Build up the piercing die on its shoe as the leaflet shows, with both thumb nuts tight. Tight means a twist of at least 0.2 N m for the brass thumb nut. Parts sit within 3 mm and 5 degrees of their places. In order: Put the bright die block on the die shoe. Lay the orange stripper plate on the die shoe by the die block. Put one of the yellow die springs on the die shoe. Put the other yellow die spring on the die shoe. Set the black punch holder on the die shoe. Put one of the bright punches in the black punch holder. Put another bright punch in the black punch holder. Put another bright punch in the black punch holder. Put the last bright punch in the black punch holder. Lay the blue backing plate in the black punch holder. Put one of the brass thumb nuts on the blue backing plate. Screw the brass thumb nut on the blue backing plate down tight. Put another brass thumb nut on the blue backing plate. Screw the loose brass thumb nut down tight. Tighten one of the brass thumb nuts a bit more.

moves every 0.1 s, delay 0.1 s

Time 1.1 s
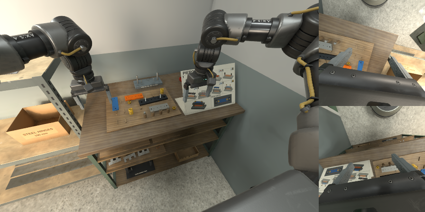C543 R543596365500600500405500468110e595519334 L429598357500600500405500469110e410523299 E481543

hold
R500497500 L500497500
R500491500e500491500 L500491500e500491500
R500482500e500482500 L500482500e500482500
R500475499e500476500 L500475499e500476500
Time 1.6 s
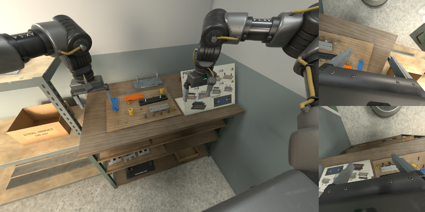C543 R543595365500600500405500469110e595520334 L429597357500600500405500469110e410524299 E481543

R500473498e500476499 L500473499e501476500
R500473499e500475499 L500473499e501475499
R500477500e499478500 L500477500e500477500
R500478501e499478500 L500478500e500478500
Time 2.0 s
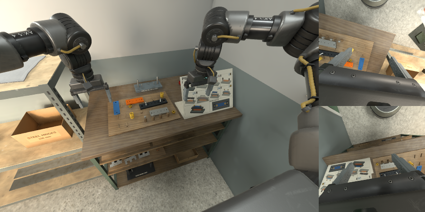C543 R543594365500600500405500469110e595519334 L429596357500600500405500469110e410524299 E481543

R499481500e500480501 L500481501e499480500
R499487500e500484501 L500487500e498484501
hold
hold
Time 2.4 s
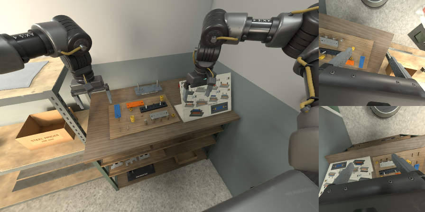C543 R543596365500600500405500468110e595520334 L429598357500600500405500469110e410524299 E481543

hold
hold
hold
R500499499 L496503488500501500497e484495493
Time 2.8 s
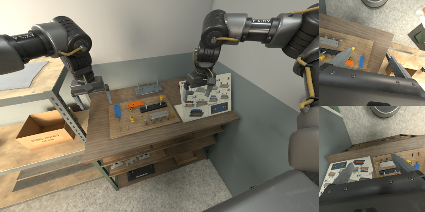C543 R543596365500600500405500469110e595519334 L429598357500600500405500469110e410523299 E481543

L491508475500503500491e467489484
L484514460500504500500e454485475
L480517451500505500494e453485471
L480519446500506499500e454491470
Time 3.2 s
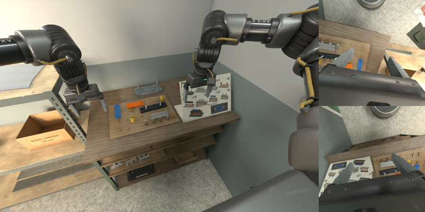C543 R543596365500600500405500469110e595519334 L424602346499600501404499473095e399520294 E481543

L481519445499506499494
L481518447499506499500
L481518448499506500494
L480519448500506500500
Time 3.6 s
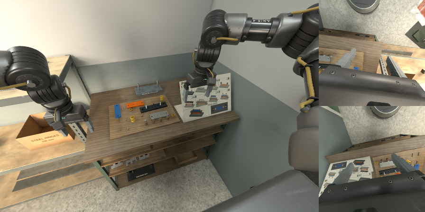C543 R543596365500600500405500469110e595519334 L416610325500600501402500481083e380519282 E481543

L480520447500506500494e466509470
L480519446499505500500e468509469
L481518446499505500494e471510469
L481518448499506500500e472513468
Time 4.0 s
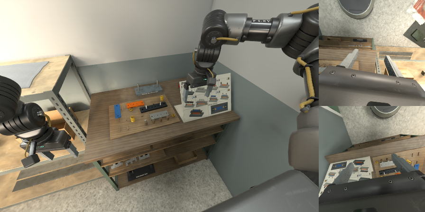C543 R543596365500600500405500469110e595519334 L408618303499600501401499489071e366523270 E481543

L482519451499506500500e473515468
L486520463499504500500e480517477
L492518478500502500500e489514488
L497512491
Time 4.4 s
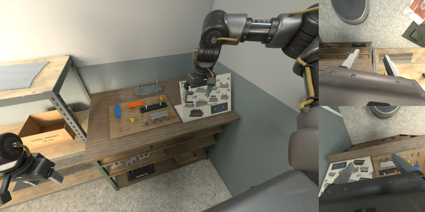C543 R543596365500600500405500469110e595519335 L401626286499600500400499496071e355529258 E481543

L500504498500500500503
hold
hold
L500500500500500500497
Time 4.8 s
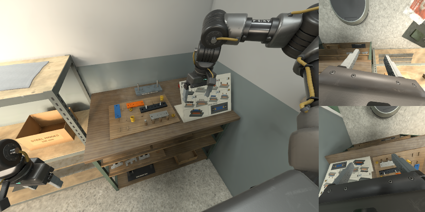C543 R543596365500600500405500469110e595519334 L401627285499600501400499496074e354531257 E481543

hold
hold
hold
hold
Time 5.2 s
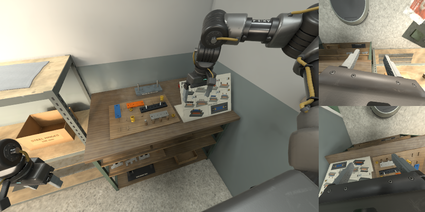C543 R543596365500600500405500469110e595519334 L401628285499600501400500496070e354531257 E481543

B500500504
B500500516
B500500533
L498500498 B500500549
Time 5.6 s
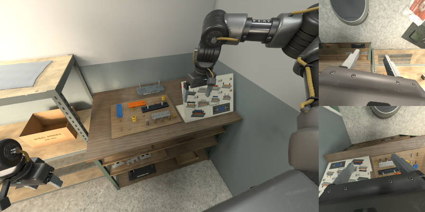C543 R543596365500600500405500469110e596519333 L400627285499600501400499496070e354531259 E481543

R496499499 B500500560
R496499499 B500500567
L499500499 B500500570
B500500569
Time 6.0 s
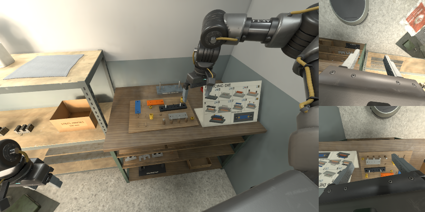C543 R543596365500600500405500468110e598519332 L401628284499600501400499496070e355531261 E481543

B500500561
B500500549
B500500533
R502500500 B500500516
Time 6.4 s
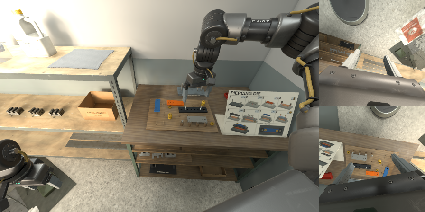C543 R543596365500600500405500469110e596519333 L401628284500600501400500496070e355531258 E481543

R504500500 L502499502 B501500501
B502500491
B504500485
B507500479
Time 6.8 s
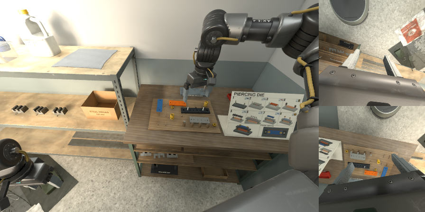C543 R543595365500600500405500469110e594519335 L401627285499600501400499496070e354531256 E481543

L500501500 B509500473
R500501501 L500501501 B511500466
B513500460
B515499454
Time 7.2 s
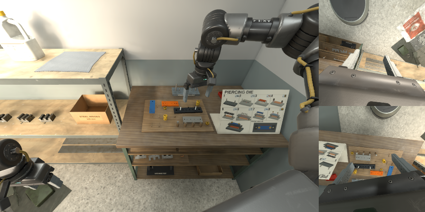C543 R544596365500600500405500469110e594519335 L401628285500600501400500496070e354531254 E481543

R502500500 B516499449
B518499445
B520499441
L500500500500501500500 B521499435
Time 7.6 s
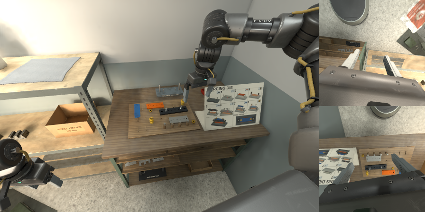C543 R544596365500600500405500468110e593519335 L401627285499600501400499496070e354531253 E481543

B522498430
R502501501 B524498427
L502499501 B525498424
B526498420
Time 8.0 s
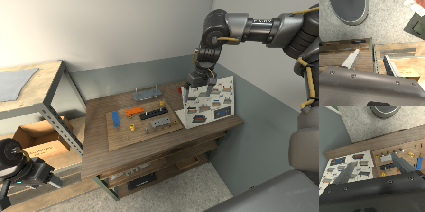C543 R544596365500600500405500469110e593519335 L401628285500600501400500497070e354531252 E481543

B527498418
B528498416
B528498414
B528498413
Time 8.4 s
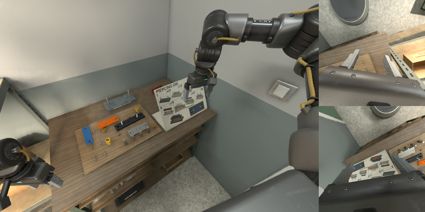C543 R544596365500600500405500469110e592519336 L401628285500600501400500497070e354531251 E481543

B528497413
B529497411
B529497413
B529497415
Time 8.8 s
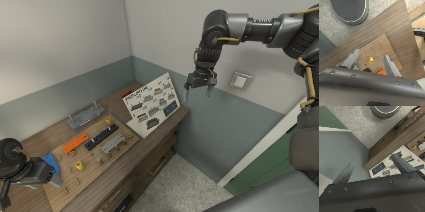C543 R544596365500600500405500469110e592519336 L401627285500600501400500497070e354531251 E481543

B528497416
B527497417
B526497419
B525498422
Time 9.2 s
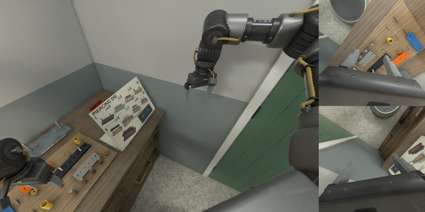C543 R544596365500600500405500469110e593519335 L401628285500600500400500497070e354531251 E481543

B525498425
B524498429
B522498431
B520498437
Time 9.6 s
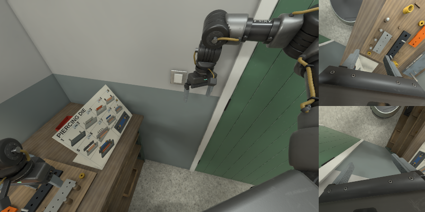C543 R544596365500600500405500469110e593519335 L401628285499600500400499497070e354531252 E481543

B519498441
B518498446
B516498450
R499500500 L499500499 B514499457
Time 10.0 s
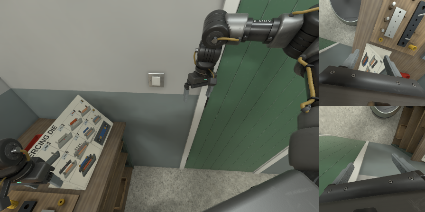C543 R544596365500600500405500469110e594519335 L401627285499600501400499497070e354531254 E481543

B512499461
B511499467
B508499472
R500499499 B506499479
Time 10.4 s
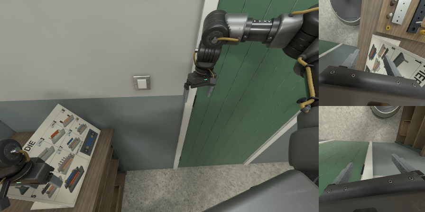C543 R544596365500600500405500469110e594519334 L401627285499600500400499497070e354531255 E481543

L500500499 B504499485
R498499499 L499500498500499500500 B502499492
hold
hold
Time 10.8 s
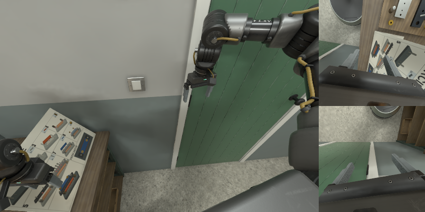C543 R543596365500600500405500468110e595519334 L401627285499600500400499496070e354531257 E481543

hold
hold
hold
hold
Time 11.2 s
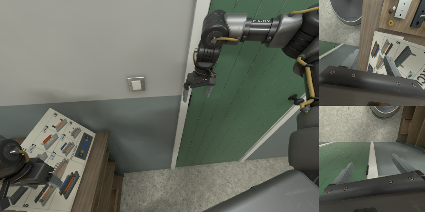C543 R543596365500600500405500469110e595519334 L401628285499600500400499496070e354531257 E481543

L500500500
hold
hold
hold
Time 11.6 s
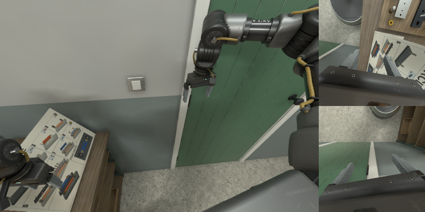C543 R543596365500600500405500469110e595519334 L401628285499600500400499496070e354531257 E481543

B500500500 E502500
E517501
E544503
E578505
E610508
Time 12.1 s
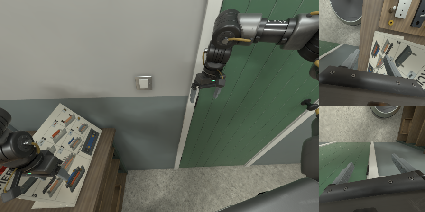C543 R556596360500600500402500478110e605519324 L407627294499600500400499506070e357531271 E487543

E635509
E649510
E653511
E644510
